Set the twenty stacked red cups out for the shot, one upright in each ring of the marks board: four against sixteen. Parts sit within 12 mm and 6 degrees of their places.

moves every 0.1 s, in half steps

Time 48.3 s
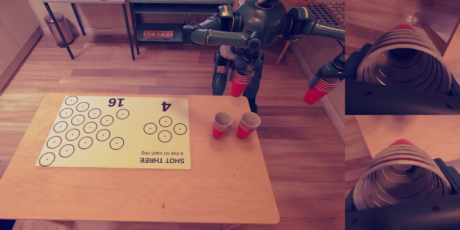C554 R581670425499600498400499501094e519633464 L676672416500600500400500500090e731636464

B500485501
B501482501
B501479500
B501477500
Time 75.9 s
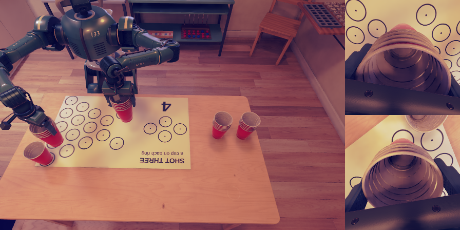C554 R356688360498600498406499534094e308641417 L441672386500600500400500498090e495636435

R498582496
R498580496500500500500
R500574498
R500562500
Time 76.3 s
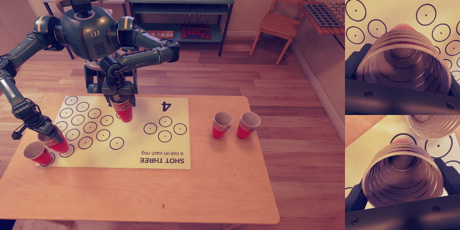C554 R355705360498600499406499535094e307649417 L441672386500600500400500498090e495636435

R500544500
R500530502
R500520502
R498516502
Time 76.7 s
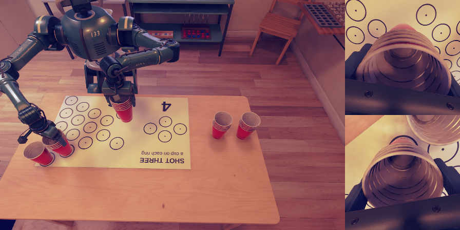C554 R355713360498600498406499534094e307653417 L441672386500600500400500498090e495636435

R500510502
R500504500
hold
R500500500
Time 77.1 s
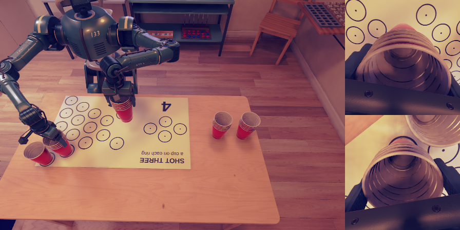C554 R355714360498600498406499534094e307654417 L441672386500600500400500498090e495636435

R500500500500500500507
R500500500
hold
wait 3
R500494500
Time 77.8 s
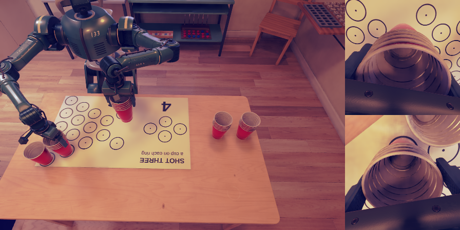C554 R355714360498600498406499534101e307654417 L441672386500600500400500498090e495636435

R500490502
R500486502
R500488502
R500492500
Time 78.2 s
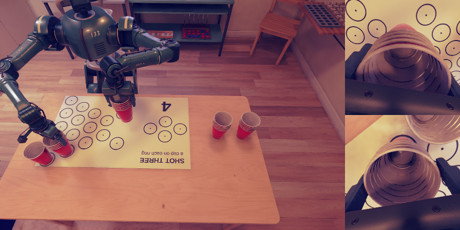C554 R355712360498600498406499534101e306652417 L441672386500600500400500498090e495636435

hold
hold
hold
R500500500500500500497
R500500500500500500496
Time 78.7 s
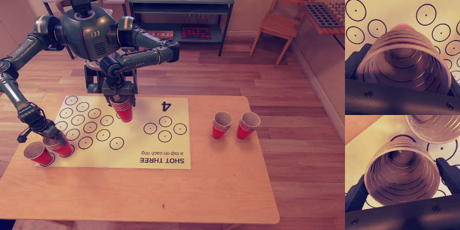C554 R355711360498600498406499534098e306652417 L441672386500600500400500498090e495636435

R500500500500500500497
hold
R500500500500500500497
hold
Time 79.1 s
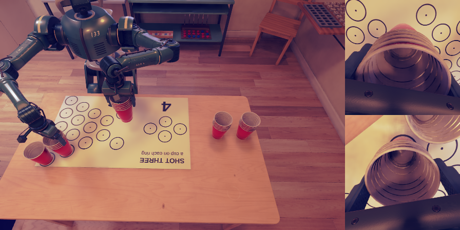C554 R355711360498600498406499534094e306652417 L441672386500600500400500498090e495636435

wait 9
R500496500
R500490500
R500486500
R500486500
